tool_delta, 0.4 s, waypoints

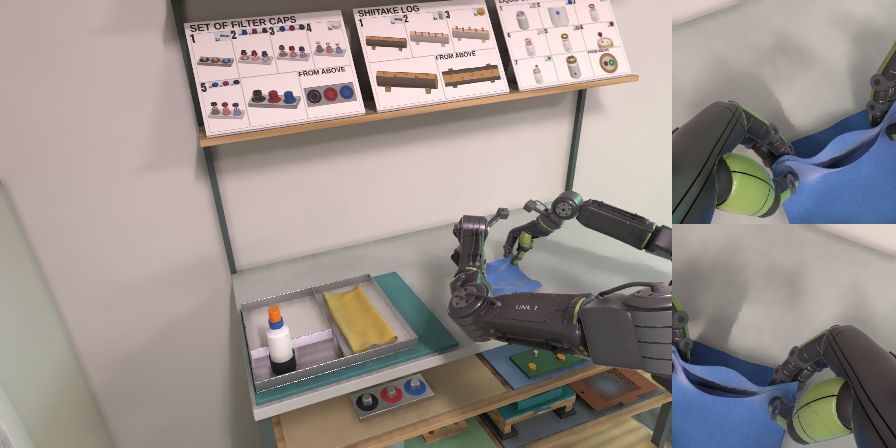R 466 659 1105, -33 91 -24, -31 13 94, 0, tips 16 41 122, 24 56 124, 6 55 124, -10 43 56, -22 42 51. L 360 660 1063, 41 91 0, 31 -15 -94, 0, tips 16 -43 123, 23 -56 125, 6 -55 124, -10 -43 56, -22 -41 51. Base. Camera 699, -4 41 91, 100 9 0

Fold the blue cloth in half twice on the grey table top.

R499507503505500502500t501510496i499494498m499496497r500500499l501499501 L499494505496500499500t501489496i499507497m500506497r500500500l500500500 B500500500
